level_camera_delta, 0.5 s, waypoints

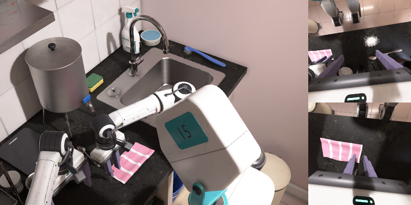R -165 1095 784, 4 100 6, -58 7 -81, 30. L -259 944 571, 0 100 0, -55 0 -83, 128. Camera 1971, -1 69 72, 100 1 0

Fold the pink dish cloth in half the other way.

R504544505500500500493 L500500500
